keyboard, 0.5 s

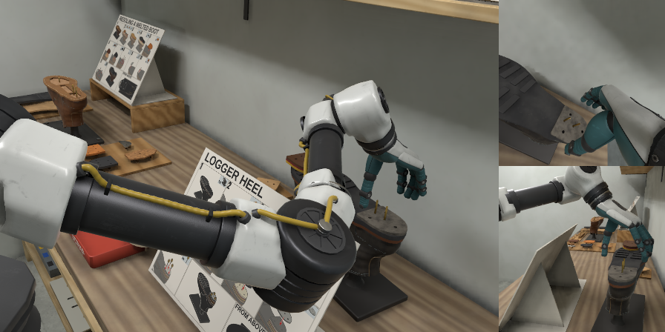R 274 418 748, 1 100 1, 87 -2 49, 86, tips 15 -3 125, 21 97 125, 3 98 125, -12 98 122, -28 99 105. Base. Camera 658, 2 44 90, 100 -4 0

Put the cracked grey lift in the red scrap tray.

> a1 f37
